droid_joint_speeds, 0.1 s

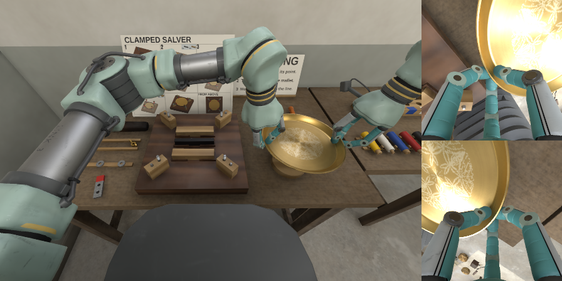R joints 107 72 -97 107 -104 107 -89, 423 -362 922, 0 26 -96, 1 -96 -26, 2, tips 0 -9 146, 7 6 145, -7 6 145. L joints 93 0 -80 94 -120 103 -27, 420 -150 922, 0 -26 -97, 2 -97 26, 1, tips 0 12 145, 6 -4 145, -6 -4 145. Torso joints 255. Base. Head 0 49. Camera 104 -3 1288, 66 0 -75, 0 -100 0

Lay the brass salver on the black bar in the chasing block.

[0.08, -0.11, 0.06, 0.04, 0.03, 0.09, 0.13, 1.00, 0.000, 0.000, 0.000, 0.000, 0.000, 0.000, 0.000, 0.000, 0.000, 0.09, 0.13, 0.06, 0.10, 0.08, 0.07, -0.05, 0.99, 0.000, 0.000, 0.000, 0.000, 0.000, 0.000, 0.000, 0.000, 0.000, 0.000, 0.000, 0.000, 0.00, 0.00, 0.00]
